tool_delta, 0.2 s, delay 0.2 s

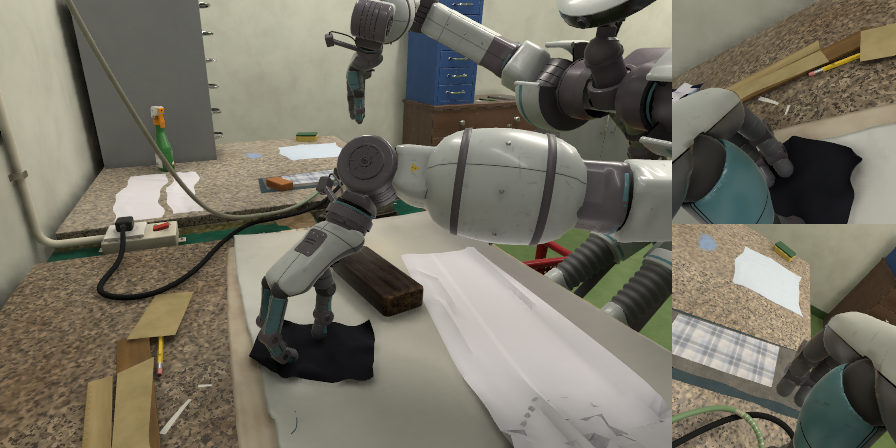R 56 169 1208, 1 100 -1, -7 1 100, 52, tips 22 21 153, 30 94 154, 6 94 154. L -55 380 517, 0 100 -3, 74 2 67, 41, tips 21 -27 153, 30 -88 154, 5 -89 154. Camera 402, -1 37 93, 100 2 0

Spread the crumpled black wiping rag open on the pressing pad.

R500500500500500500501t500500500i500501501m500501500 L500499504500500500503t500502500i500498500m500498500
